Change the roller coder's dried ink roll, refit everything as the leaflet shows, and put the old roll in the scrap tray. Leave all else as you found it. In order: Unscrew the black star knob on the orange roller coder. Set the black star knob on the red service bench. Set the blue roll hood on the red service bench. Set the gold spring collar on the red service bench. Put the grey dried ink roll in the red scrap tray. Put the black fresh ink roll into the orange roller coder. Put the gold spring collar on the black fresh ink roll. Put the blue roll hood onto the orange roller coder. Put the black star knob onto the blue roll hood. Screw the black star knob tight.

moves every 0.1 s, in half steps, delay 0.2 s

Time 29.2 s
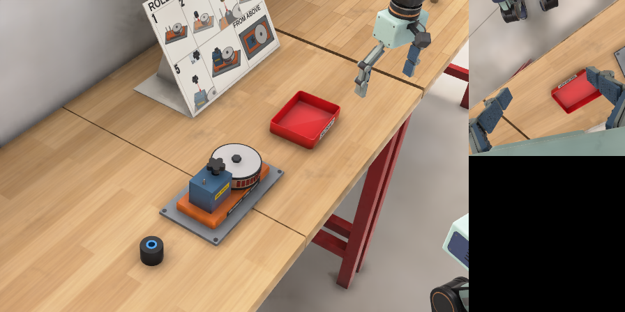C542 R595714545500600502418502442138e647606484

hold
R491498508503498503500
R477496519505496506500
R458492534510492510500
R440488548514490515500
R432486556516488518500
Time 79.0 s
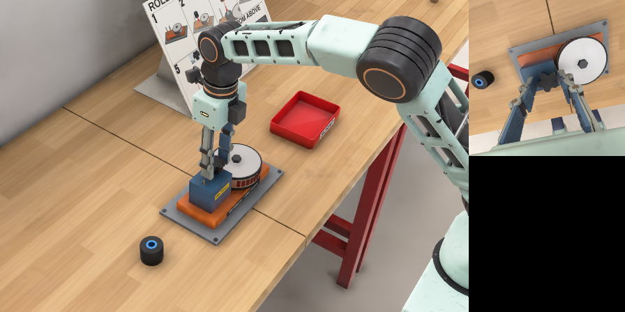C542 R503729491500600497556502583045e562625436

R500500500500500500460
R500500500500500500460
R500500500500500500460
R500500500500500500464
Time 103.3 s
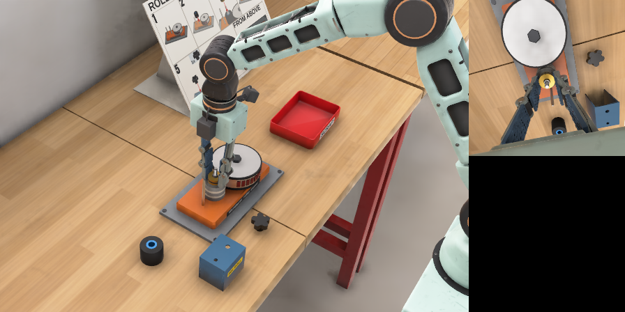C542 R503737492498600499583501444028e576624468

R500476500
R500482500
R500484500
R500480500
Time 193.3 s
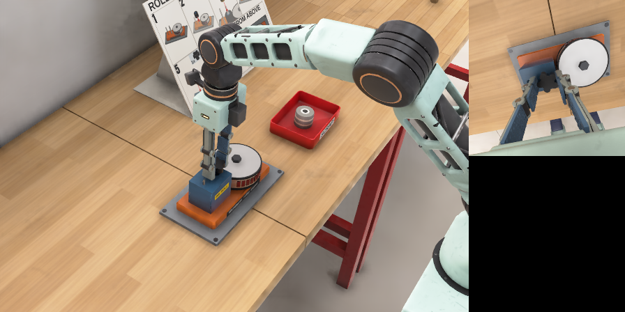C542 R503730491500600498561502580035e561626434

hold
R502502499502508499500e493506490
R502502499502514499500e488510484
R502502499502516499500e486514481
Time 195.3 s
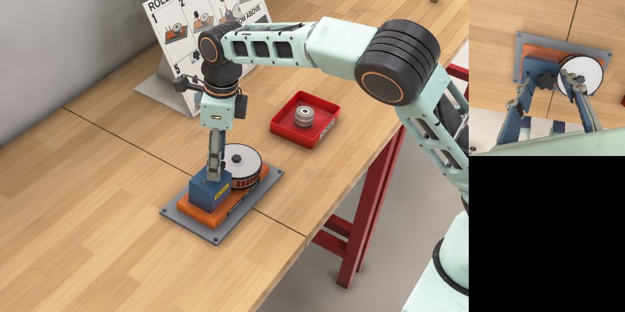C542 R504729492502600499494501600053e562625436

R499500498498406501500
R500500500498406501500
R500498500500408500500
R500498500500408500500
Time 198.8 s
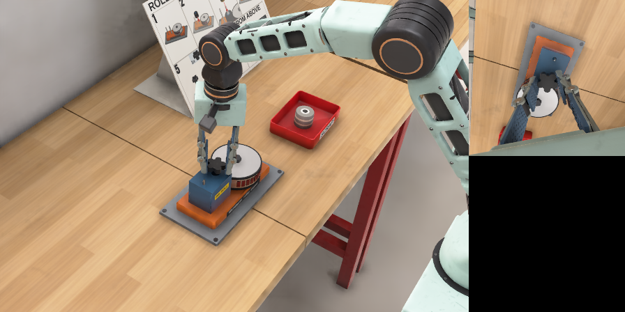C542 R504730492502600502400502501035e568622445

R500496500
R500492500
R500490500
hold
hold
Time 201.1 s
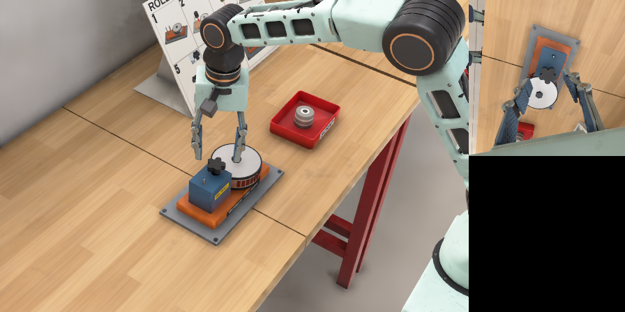C542 R505720492502600501400502499075e573618444

R536466485500470500500
R541474484499468498528
R542480483499468498500
R542482483499470498518
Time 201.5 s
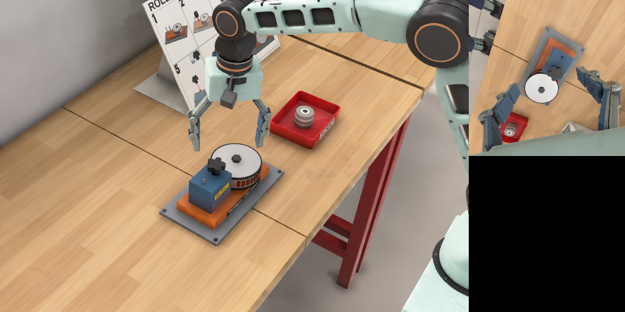C542 R511712489501600502402501478116e582613443

R544482485500470500500
R541482484500470500500
R535486486499476498500
R524490489499484498500
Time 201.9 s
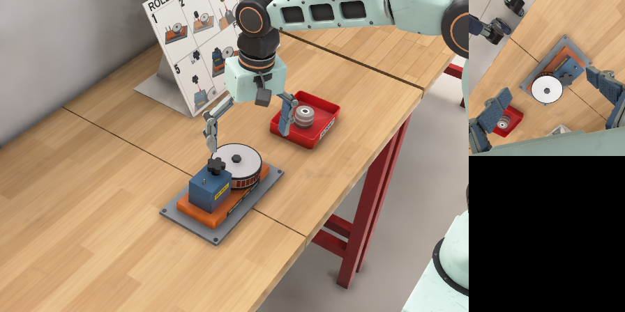C542 R521708486500600502411501455138e592608441

R512496496499490498500
R504498499
hold
hold
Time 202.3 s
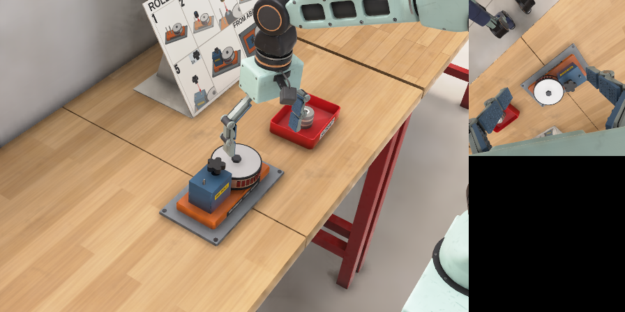C542 R525706484500600502416501445138e596607440

hold
hold
hold
hold
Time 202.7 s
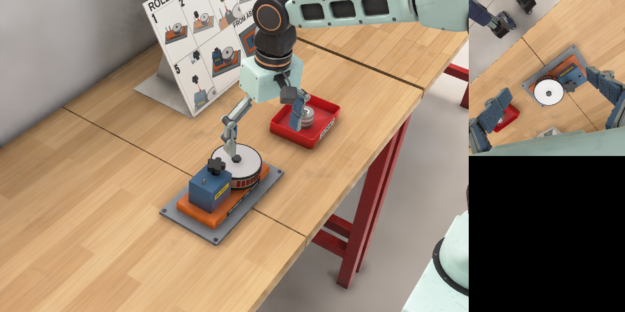C542 R525706484501600501416501446138e596607440

hold
hold
hold
hold
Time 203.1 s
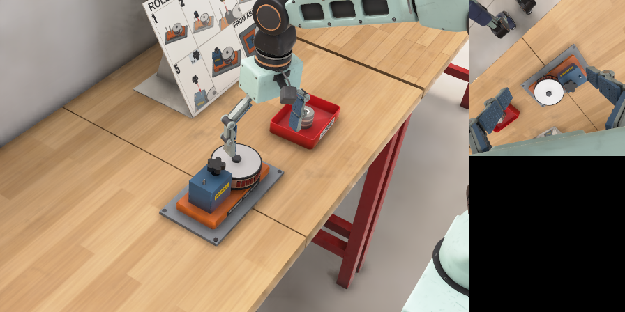C542 R525706484501600501416501446138e596607440

hold
hold
hold
hold
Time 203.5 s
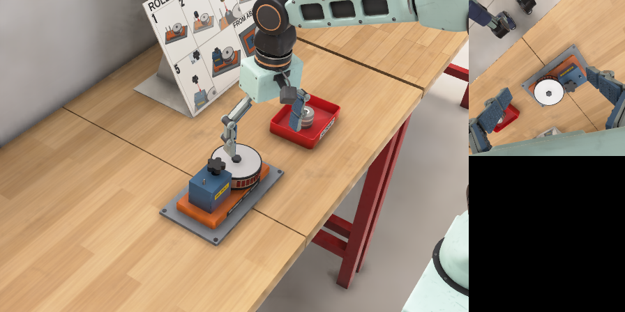C542 R525706484501600501416501446138e596607440

done
